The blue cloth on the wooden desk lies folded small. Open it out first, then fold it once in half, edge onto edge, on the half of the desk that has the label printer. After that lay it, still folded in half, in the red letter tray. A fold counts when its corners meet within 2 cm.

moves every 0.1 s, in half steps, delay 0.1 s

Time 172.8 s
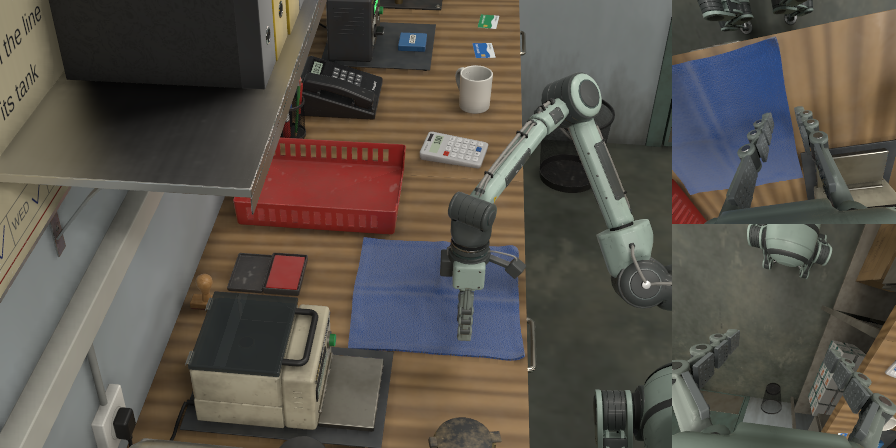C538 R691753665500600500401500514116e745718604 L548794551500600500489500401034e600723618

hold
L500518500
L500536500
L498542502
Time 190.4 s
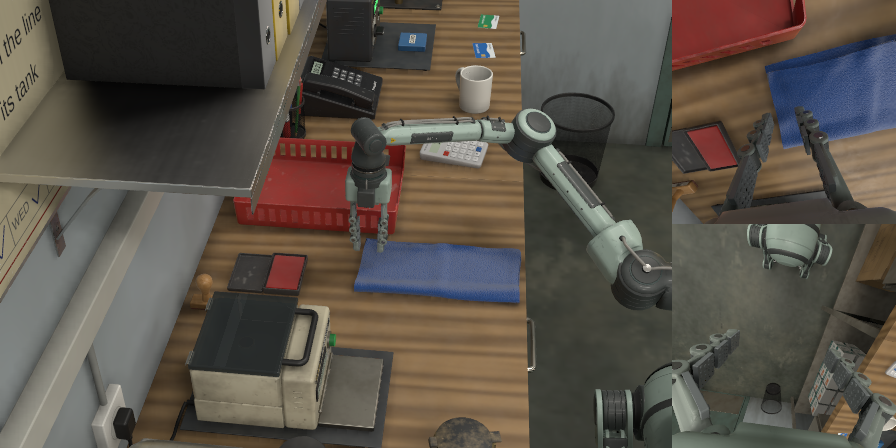C538 R691753665500600500401500514116e745718604 L508799615500600500599500485034e588756640

L500534508e504510506
L500526502e504506504
L502518502500498500491e502506504
L500510502
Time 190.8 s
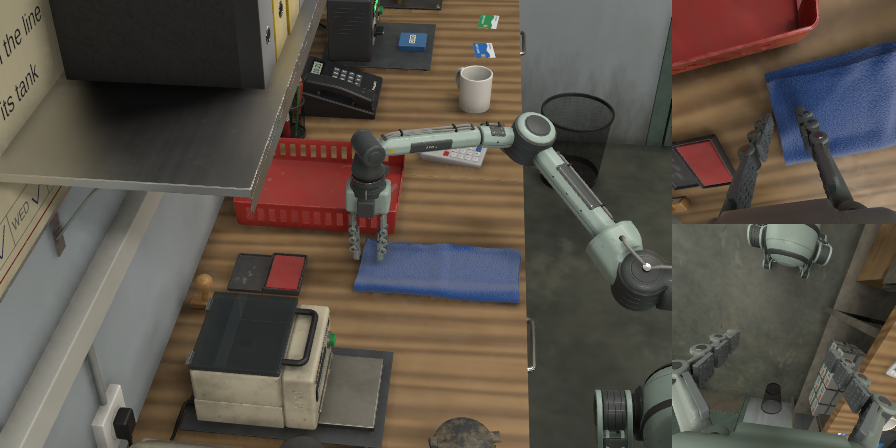C538 R691753665500600500401500514116e745718604 L508807617500600500599500485034e589759642

L500504502500500500483
L500504504
L500504504500500500475
L500504502
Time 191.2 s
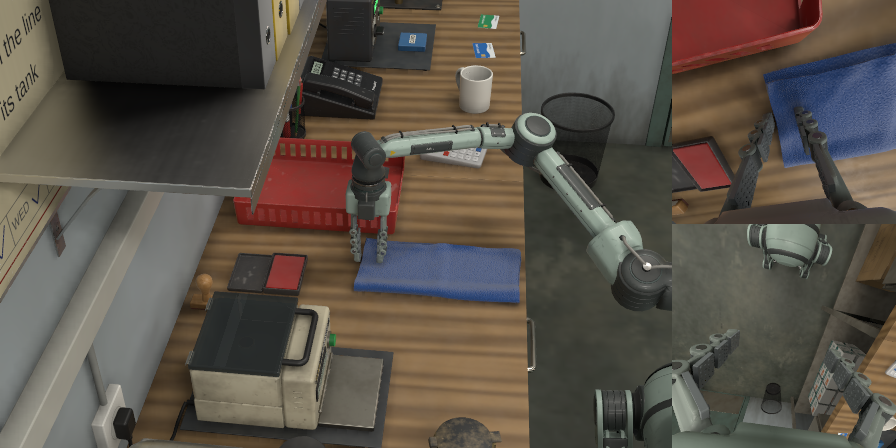C538 R691753665500600500401500514116e745718604 L508808617500600500599500486028e589759642

L500504502500500500492
L500504502
L500504504500502500495
hold
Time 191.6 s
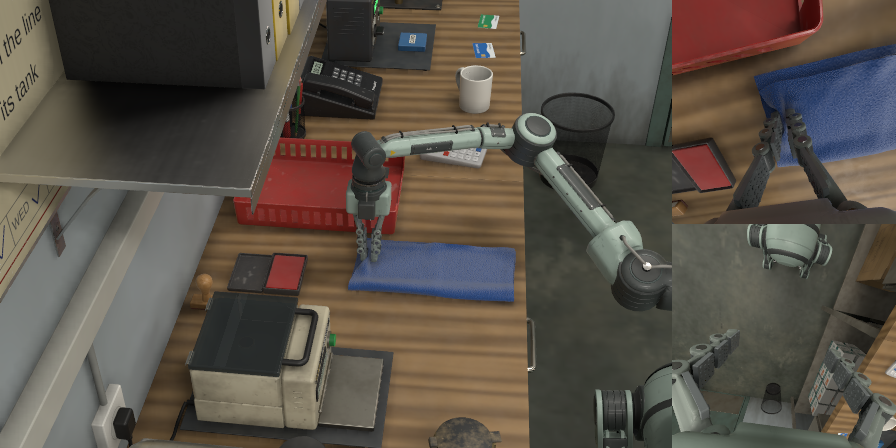C538 R691753665500600500401500514116e745718604 L509808617500600500599500486008e589759642

hold
hold
L500498502
L500494502500500500524
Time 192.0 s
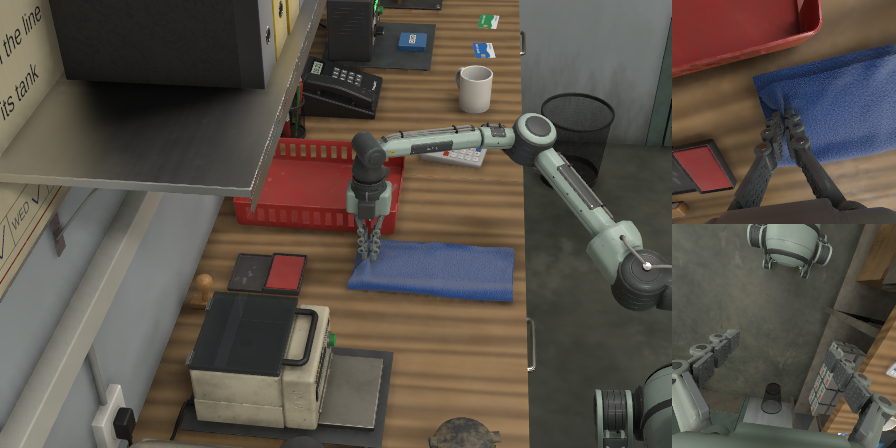C538 R691753665500600500401500514116e745718604 L509808618500600500599500485004e589759642

L498492502
L498492500
L500494500
L502496500
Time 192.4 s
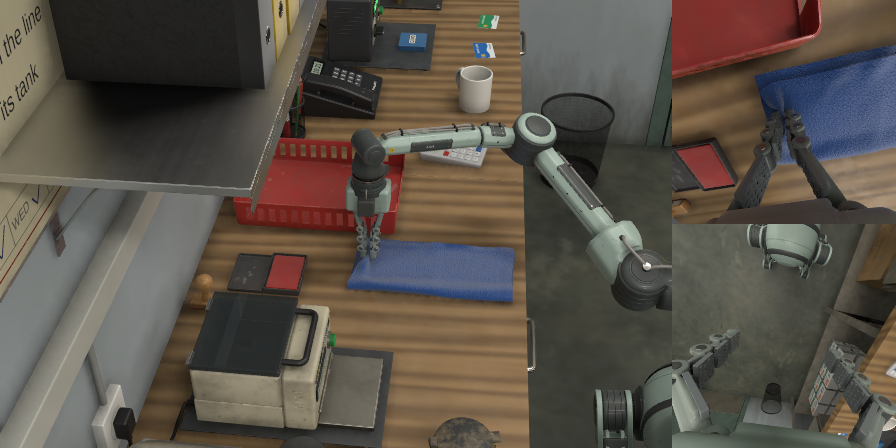C538 R691753665500600500401500514116e745718604 L508806618500600500599500485008e589759642

L500496500
L500496500
L498492500500500498500
L496486498500500496505
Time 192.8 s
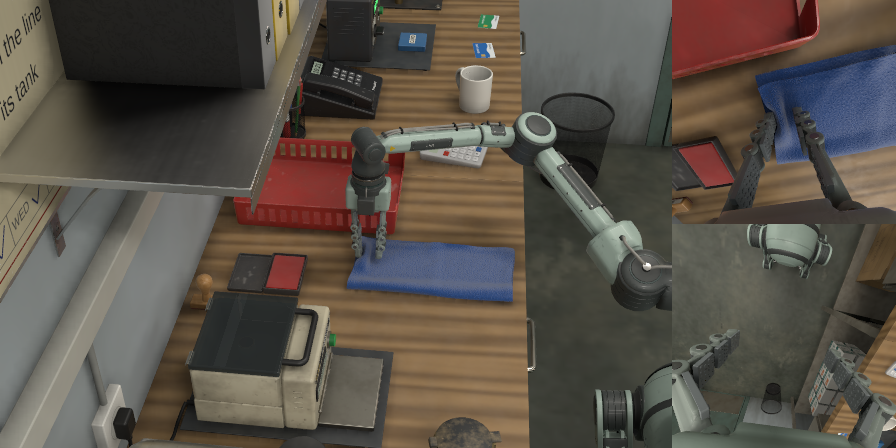C538 R691753665500600500401500514116e745718604 L509806618500600500599500485028e589759642

L492482498500500494500
L488482499498500492506
L486488499498500490500e473484473
L486494499498500492500e477484475
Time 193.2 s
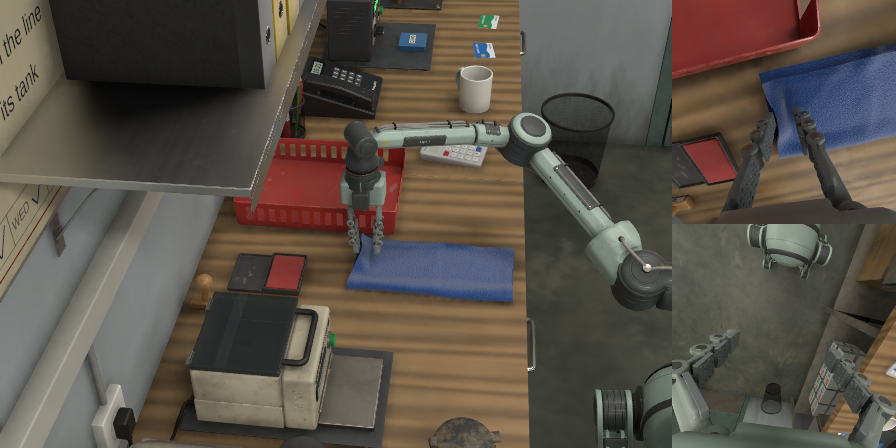C538 R691753665500600500401500514116e745718604 L507802618505600499599495485032e585757639

L492498500500500496500e487492485
L498500500e496496496
hold
hold
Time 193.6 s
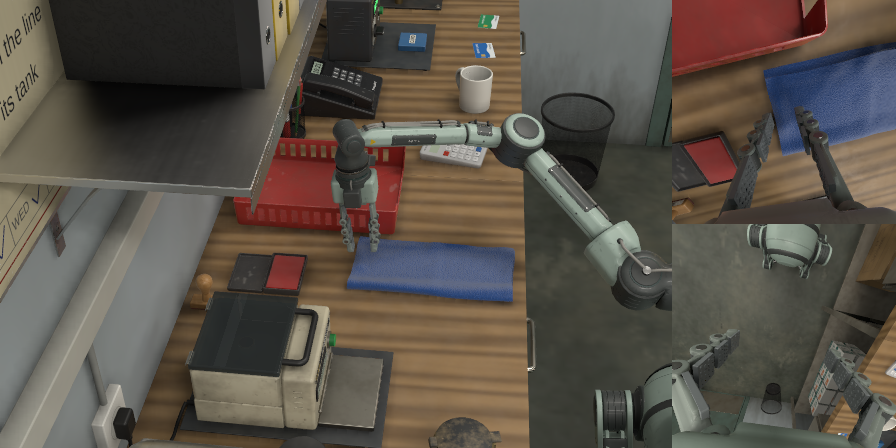C538 R691753665500600500401500514116e745718604 L505801618509600499598491485034e582755635

L498506502
L496510504500500500504
L494516504
L494518504
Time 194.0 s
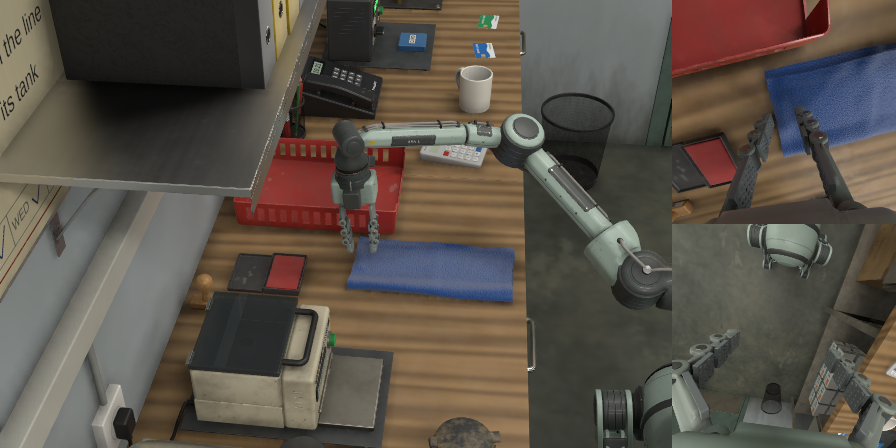C538 R691753665500600500401500514116e745718604 L505802618509600499598491485034e582755635

L496520502
L500522500
L500518500
L500512502500500500492
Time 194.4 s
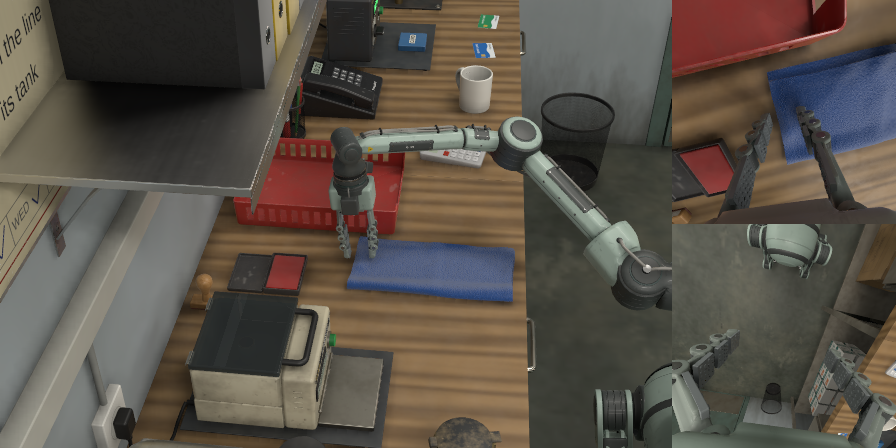C538 R691753665500600500401500514116e745718604 L504807619509600499598491485038e581757636

L502506502
L502504502500500500485
hold
L502502502500500500480
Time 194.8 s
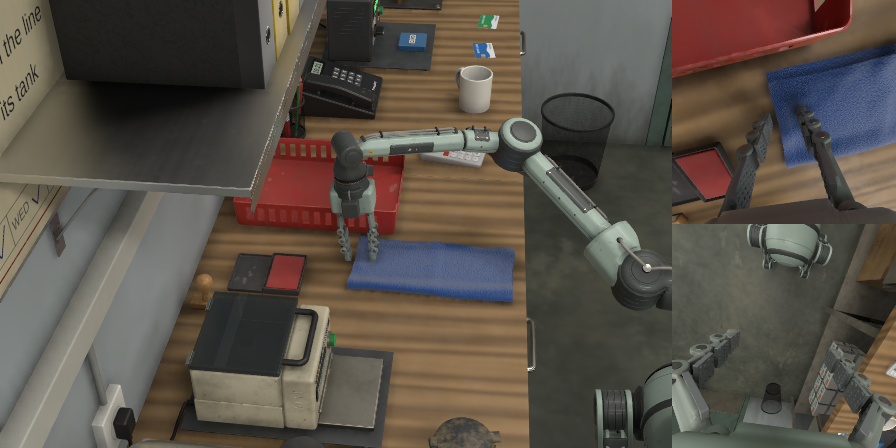C538 R691753665500600500401500514116e745718604 L504808619509600498598491485035e581758637

L502504500
L502504500500500502492
L502504502500500500492
L500506502500500500494
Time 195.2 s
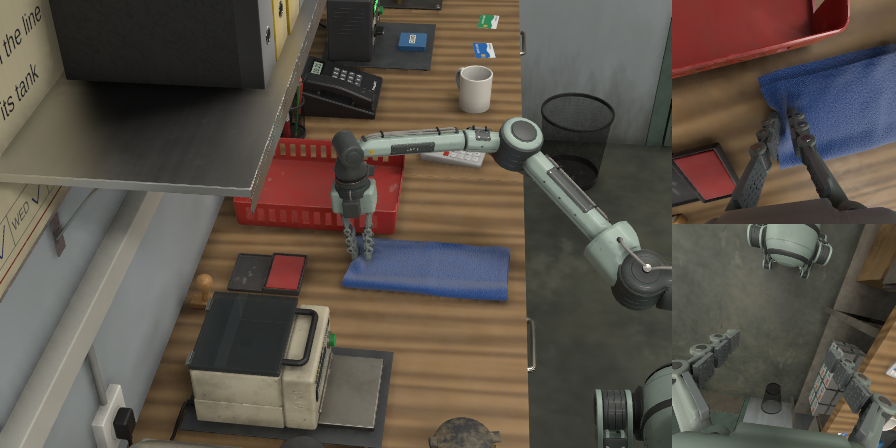C538 R691753665500600500401500514116e745718604 L505808619509600498598491485011e582758637

L500506500
L502506502
L502506502
hold
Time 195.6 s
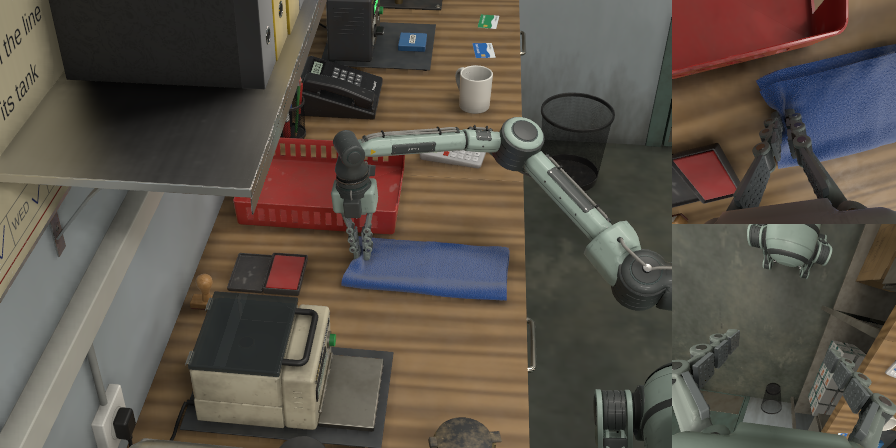C538 R691753665500600500401500514116e745718604 L505808619509600498598491485007e582758637

hold
L502498500
L504486500502498502500
L506470500502498506500e516480501
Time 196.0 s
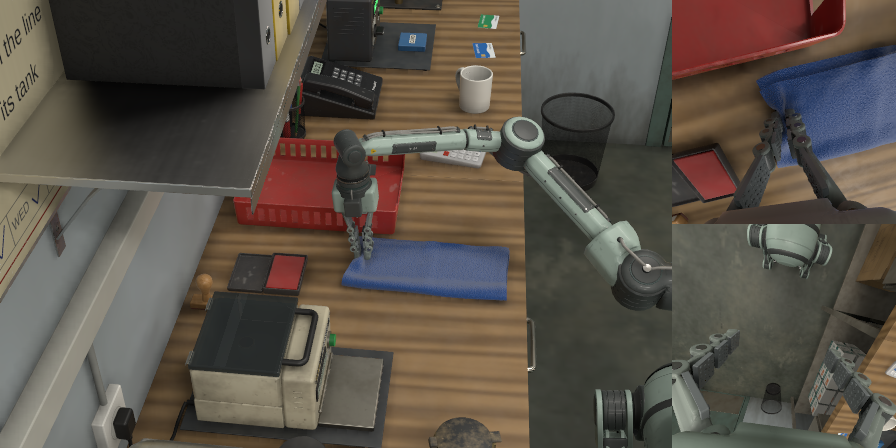C538 R691753665500600500401500514116e745718604 L505807619509600498599491485007e582758637

L510456502502500508500
L516444505502500508500
L522438507500500508500
L530432511502500510500
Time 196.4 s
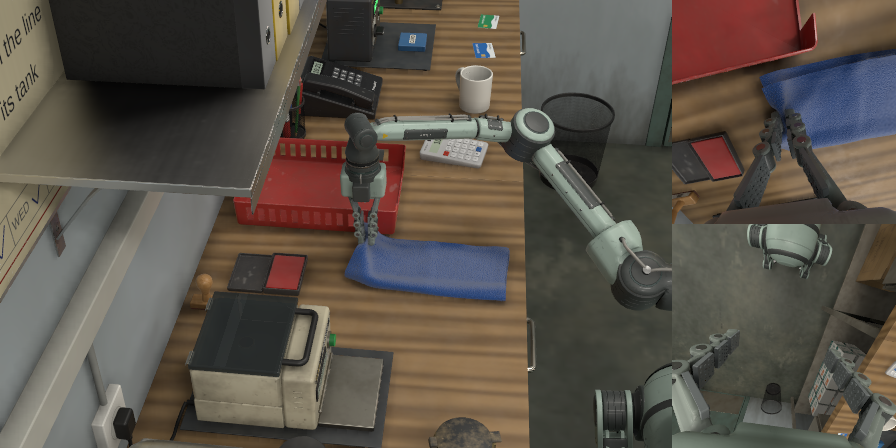C538 R691753665500600500401500514116e745718604 L508797620503600500599497486006e587754638

L535428516501500512500e554466510
L537428518501500512500e562452503
L535434516501500512500e558454499
L528450511502500510500e542472500
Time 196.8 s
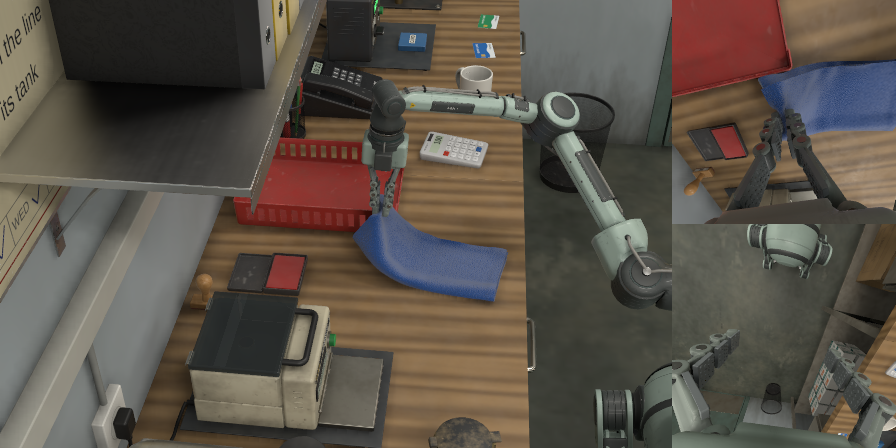C538 R691753665500600500401500514116e745718604 L516781623494600501599507486006e598746640

L518468507e524488501
L508486504500500502500
L502496502
hold
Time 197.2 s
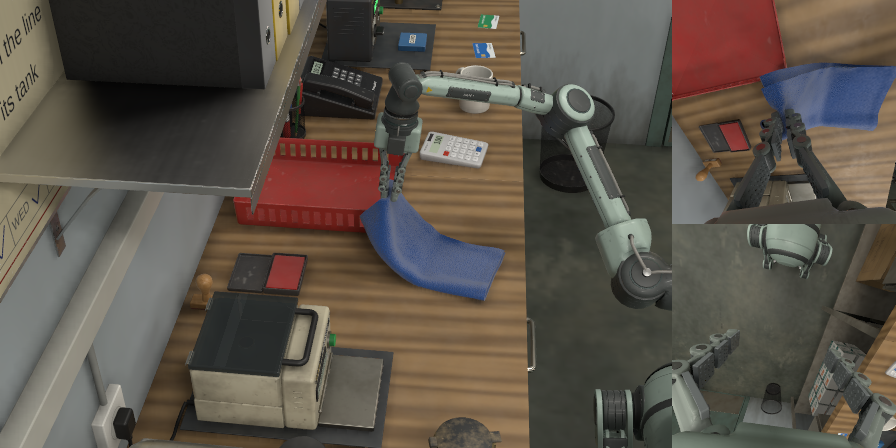C538 R691753665500600500401500514116e745718604 L519775625490599502598511486006e604742640

hold
hold
L508492504500500502500
L518480511500500504500
L533462520502500508500
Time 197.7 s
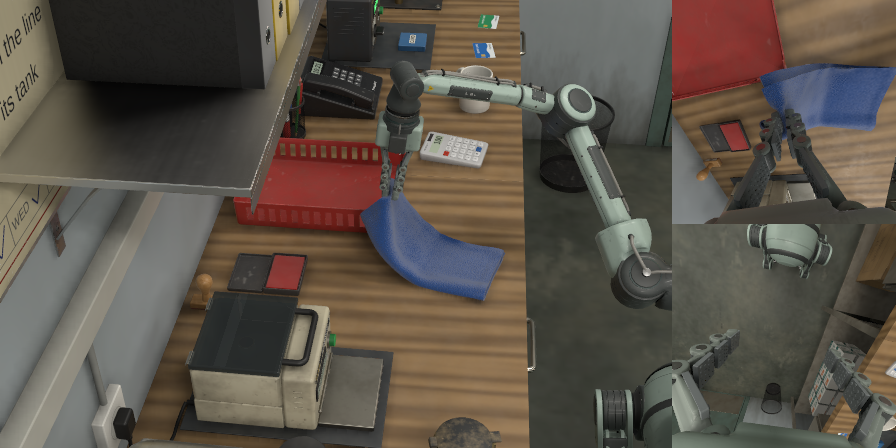C538 R691753665500600500401500514116e745718604 L520774625489599502598511486006e605742640

L543452528502500510500
L552450538501500512500e568482503
L556452547501500512500e580476496
L558458555501500512500e574490503
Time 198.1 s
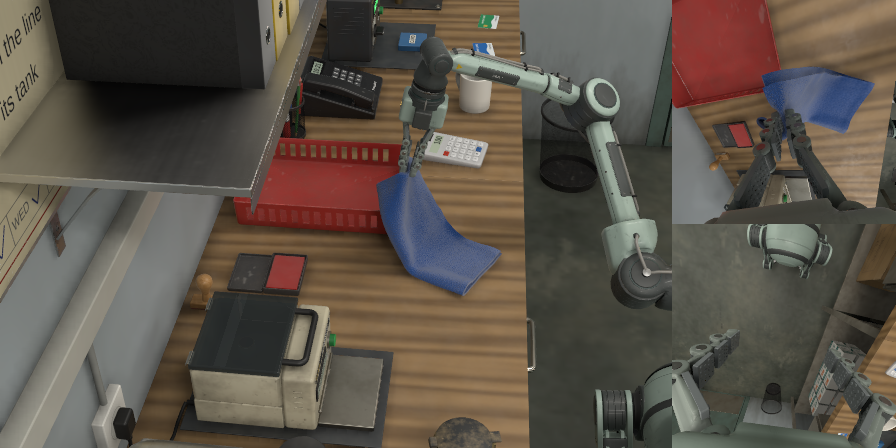C538 R691753665500600500401500514116e745718604 L530764632481598503597519486006e617740642

L559466563502500510500e568508511
L553476571502500510500e557518515
L547480576502500510500e547522514
L532488582502500510500e535522514
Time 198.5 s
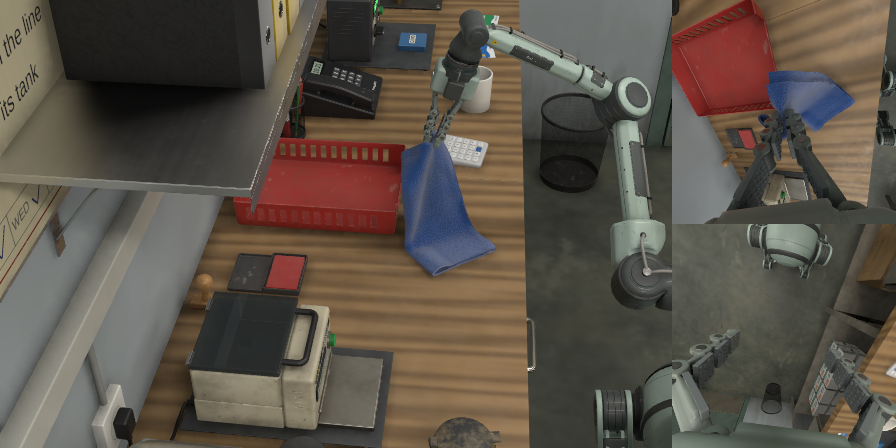C538 R691753665500600500401500514116e745718604 L543757647473596504595528486006e632740643

L516494585501500512500e521522513
L492500580503502512500
L469504569503502512500
L444510549503500512500
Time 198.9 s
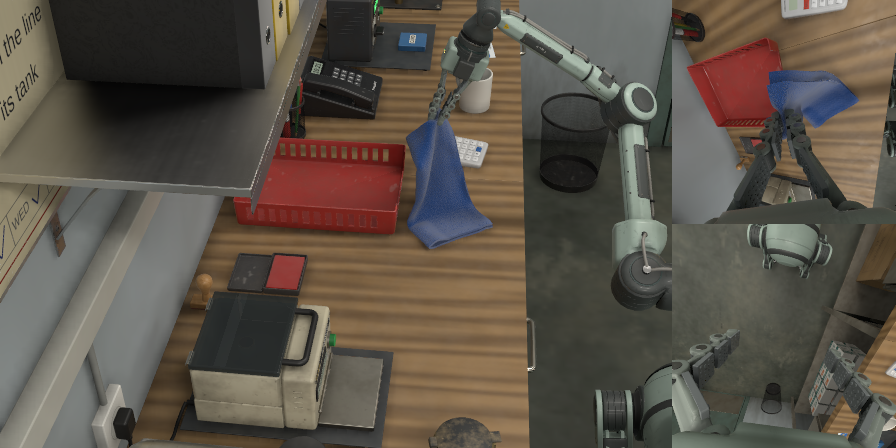C538 R691753665500600500401500514116e745718604 L544756665464593505592536486006e636745646

L424514535503500514500
L419516520503500512500e452508504
L424516508502500510490e454504500
L440512503502502508500
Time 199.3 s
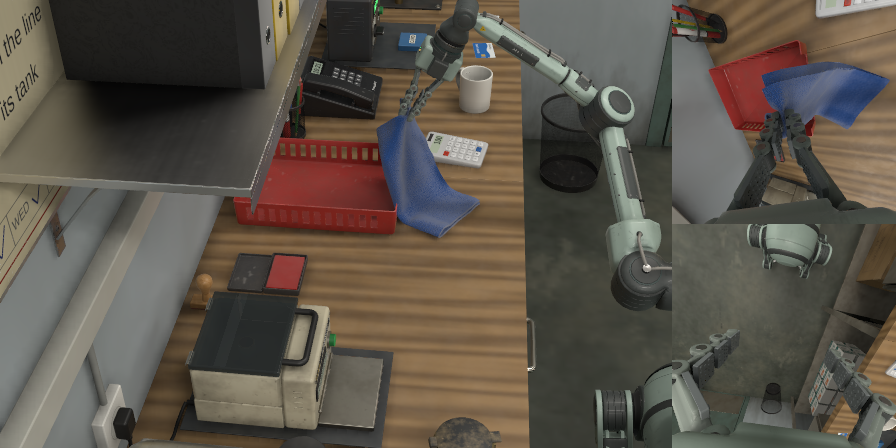C538 R691753665500600500401500514116e745718604 L529759672457590506589544487006e627748648

L460508502502502506500
L480504499502500504500
hold
hold
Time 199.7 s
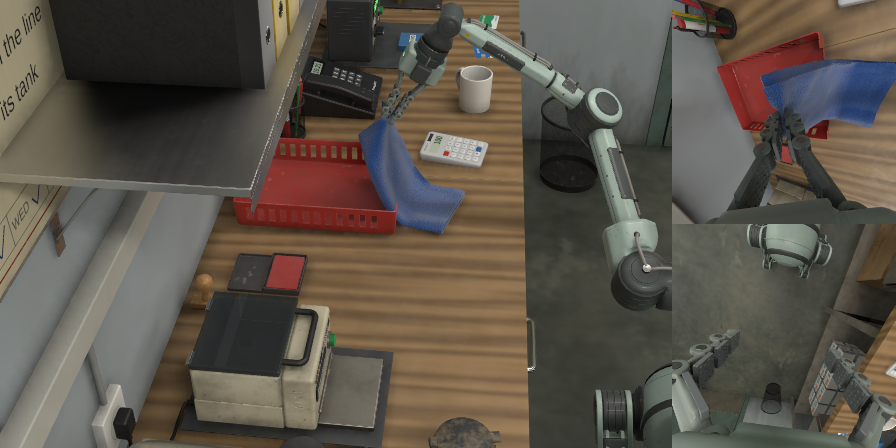C538 R691753665500600500401500514116e745718604 L522761672454588507587547487005e621749648

hold
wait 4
L488504505500500502500
L473510511502500506500
L453520518502500508500
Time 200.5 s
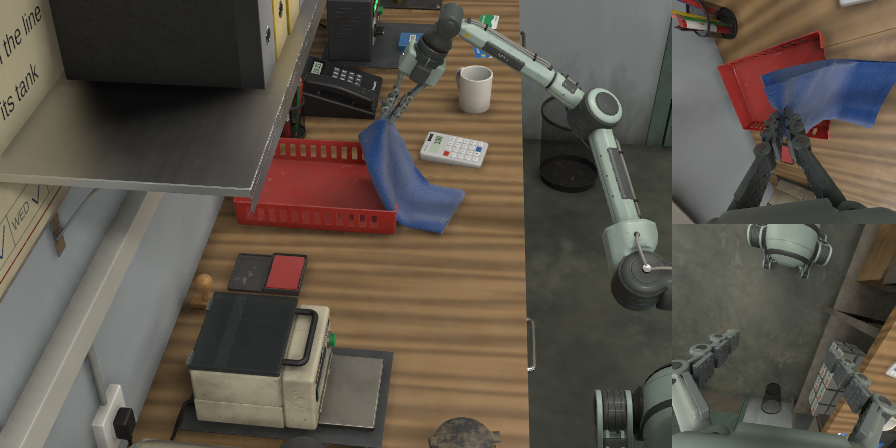C538 R691753665500600500401500514116e745718604 L521761673453588507587547487005e620750648

L435526523501500512500
L425536523501500512500e458522502
L421542520503500514500e460522502
L419548516503502514500
